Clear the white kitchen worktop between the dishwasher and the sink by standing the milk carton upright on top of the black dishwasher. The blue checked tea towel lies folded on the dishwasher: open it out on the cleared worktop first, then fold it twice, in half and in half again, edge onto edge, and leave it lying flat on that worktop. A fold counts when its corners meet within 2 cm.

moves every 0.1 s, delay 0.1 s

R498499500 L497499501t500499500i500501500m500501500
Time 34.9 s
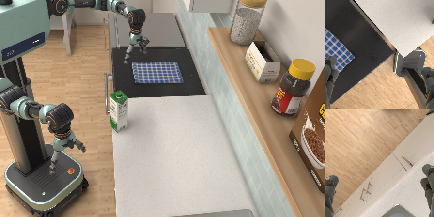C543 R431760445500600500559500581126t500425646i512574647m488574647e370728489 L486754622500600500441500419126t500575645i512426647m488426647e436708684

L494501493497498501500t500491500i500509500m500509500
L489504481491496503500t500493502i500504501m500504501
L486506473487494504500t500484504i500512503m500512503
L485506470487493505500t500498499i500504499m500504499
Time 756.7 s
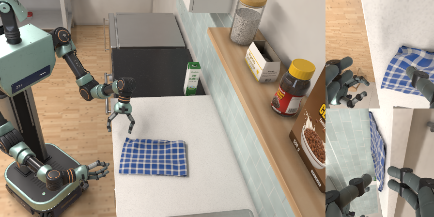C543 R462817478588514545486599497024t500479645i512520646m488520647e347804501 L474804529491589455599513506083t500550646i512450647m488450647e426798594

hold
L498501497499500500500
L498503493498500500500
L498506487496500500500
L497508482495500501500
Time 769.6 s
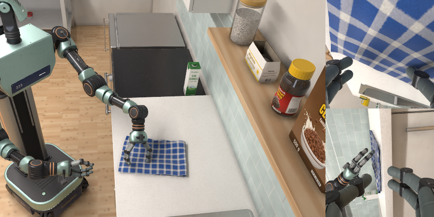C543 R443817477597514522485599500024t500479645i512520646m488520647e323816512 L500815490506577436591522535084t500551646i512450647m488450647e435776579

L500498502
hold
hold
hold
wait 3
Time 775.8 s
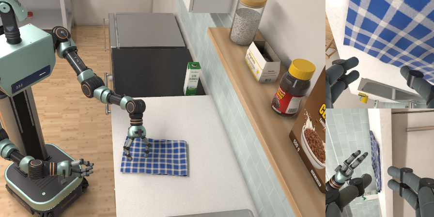C543 R443817477597514522485599500024t500479645i512520646m488520647e323816512 L498807490510578438591519538063t500541646i512461647m488461647e433778578

L488499490503500499500t500489500i500512500m500512500
L489500491503500499500t500488500i500511500m500511500
L489500491502501499500t500487500i500506500m500505500
L490499491502501499500t500494500i500505500m500504500
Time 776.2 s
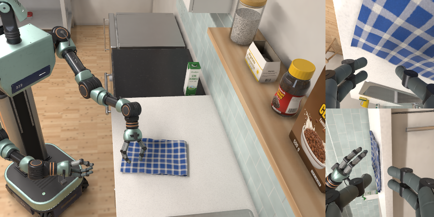C543 R443817477597514522485599500024t500479645i512520646m488520647e323816512 L494808486511580441591516538040t500531646i512474647m488475647e430776574

L490500492502500499500t500498499i500502499m500501499
L491502494502500499500t500495498i500506499m500506499
L492503494501501499500t500498500i500501500m500501500
L494503495501501499500t500494498i500504499m500503499
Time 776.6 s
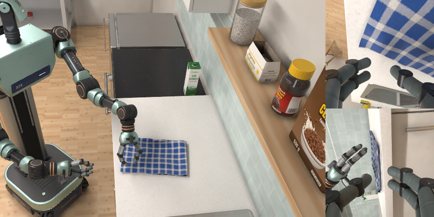C543 R443817477597514522485599500024t500479645i512520646m488520647e323816512 L490808482512582444592513538028t500524645i512479646m488479646e428775571

L495504497t500500501i500498501m500499501
L495504497500501499500i500498500
L495504497m500498501
L495504497500501499500i500499500
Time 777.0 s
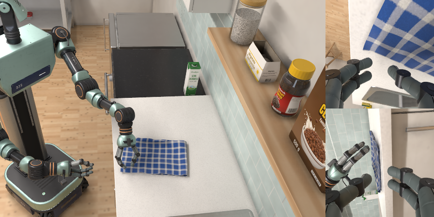C543 R443817477597514522485599500024t500479645i512520646m488520647e323816512 L488811480512582444592512537025t500522645i512480647m488480647e427775570

L496504497
L497503498500501500500
L497501500
L498500501
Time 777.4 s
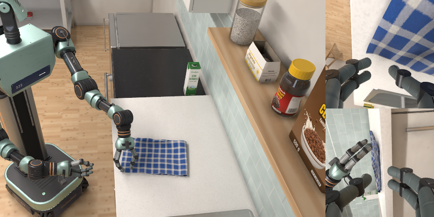C543 R443817477597514522485599500024t500479645i512520646m488520647e323816512 L486813478512582444593511535027t500522646i512479647m488479647e426774569

hold
hold
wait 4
L500499502
hold
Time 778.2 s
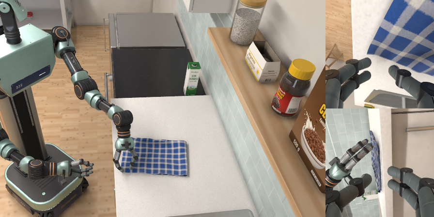C543 R443817477597514522485599500024t500479645i512520646m488520647e323816512 L486813478511582444593511535027t500522646i512479647m488479647e426774569

hold
hold
L499499501500501499500
L499500501
L498502500500501499500
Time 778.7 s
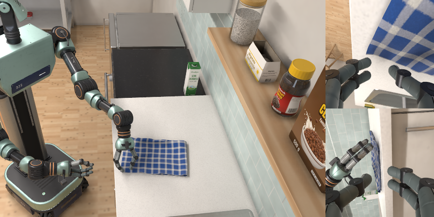C543 R443817477597514522485599500024t500479645i512520646m488520647e323816512 L486813478512582444593510534027t500522646i512479647m488479647e426774569

L498503500500502499500
L498503500500502499500
L498502501500501499500
L498502501
